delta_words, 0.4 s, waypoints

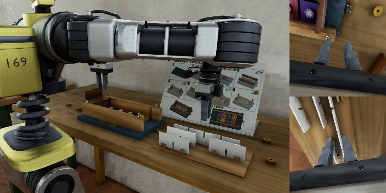R 208 278 699, 0 100 0, 57 0 82, 20. L -211 268 1069, 0 100 0, -82 0 57, 28. Base. Camera 1233, 0 29 96, 100 0 0

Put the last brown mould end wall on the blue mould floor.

R right 0 L left 35 up 3 away 97 tipaway 0 open 12 B500500500
